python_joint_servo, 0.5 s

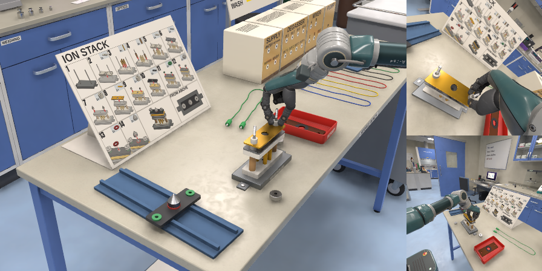R joints 109 101 -109 119 -112 59 -147, 436 -425 117, 2 1 -100, 99 -16 1, 6, tips 15 36 124, 24 56 125, 6 58 125, -10 43 56, -22 42 51. Torso joints 673. Base. Camera 167 528 636, 38 -78 -50, -90 -44 0
arm.servo_j([1.910, 1.767, -1.896, 2.081, -1.962, 1.032, -2.563])
arm.gripper.move(0.006)
arm.move_thumb(0.015, 0.036, 0.124)
arm.move_index(0.024, 0.056, 0.125)
arm.move_middle(0.006, 0.058, 0.125)
arm.move_ring(-0.010, 0.043, 0.056)
arm.move_little(-0.022, 0.042, 0.051)
torso.move(0.673)
base.move(0.000, 0.000, 0.000)

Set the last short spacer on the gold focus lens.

arm.servo_j([1.910, 1.767, -1.896, 2.081, -1.962, 1.033, -2.562])
arm.gripper.move(0.010)
arm.move_thumb(0.015, 0.034, 0.124)
arm.move_index(0.024, 0.058, 0.126)
arm.move_middle(0.006, 0.060, 0.125)
